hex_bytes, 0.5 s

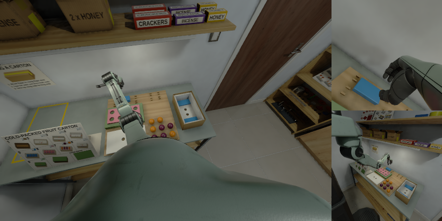R -395 701 659, 0 100 1, -21 -1 98, 36, tips 20 28 148, 31 84 149, 8 84 150, -13 48 79. Base. Head -12 57. Camera 871, 0 84 54, 100 0 0

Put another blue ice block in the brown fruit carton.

88984B809800800800AF0800800800800800800800800800800800800800800800800800
